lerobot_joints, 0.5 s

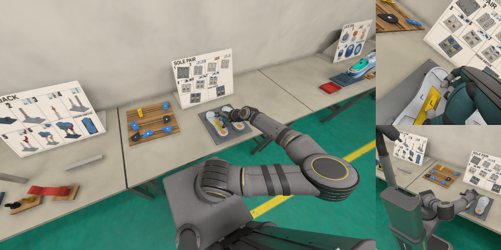R joints 127 61 84 128 -45 32 -19, 347 -210 42, 4 20 -98, 100 1 4, 29, tips 13 11 91, 13 68 92, 5 37 62. Torso joints 480. Base. Head -23 54. Camera 5 129 642, 54 -23 -81, -39 -92 0
{"j1.pos": 127.5, "j2.pos": 61.1, "j3.pos": 83.6, "j4.pos": 128.1, "j5.pos": -45.2, "j6.pos": 31.6, "j7.pos": -19.1, "grip.pos": 36, "thumb_x.pos": 13.0, "thumb_y.pos": 10.8, "thumb_z.pos": 90.6, "index_x.pos": 13.2, "index_y.pos": 68.2, "index_z.pos": 91.6, "middle_x.pos": 5.5, "middle_y.pos": 36.6, "middle_z.pos": 62.1, "t1.pos": 480.0, "forward.pos": 0.0, "left.pos": 0.0, "turn_left.pos": 0.0, "pan.pos": -22.8, "tilt.pos": 54.5}

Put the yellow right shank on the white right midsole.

{"j1.pos": 120.4, "j2.pos": 41.4, "j3.pos": 90.2, "j4.pos": 131.2, "j5.pos": -46.3, "j6.pos": 23.6, "j7.pos": -4.2, "grip.pos": 37, "thumb_x.pos": 13.0, "thumb_y.pos": 10.4, "thumb_z.pos": 90.6, "index_x.pos": 13.2, "index_y.pos": 68.8, "index_z.pos": 91.6, "middle_x.pos": 4.7, "middle_y.pos": 36.6, "middle_z.pos": 61.4, "t1.pos": 480.0, "forward.pos": 0.0, "left.pos": 0.1, "turn_left.pos": 0.0, "pan.pos": -22.8, "tilt.pos": 54.5}
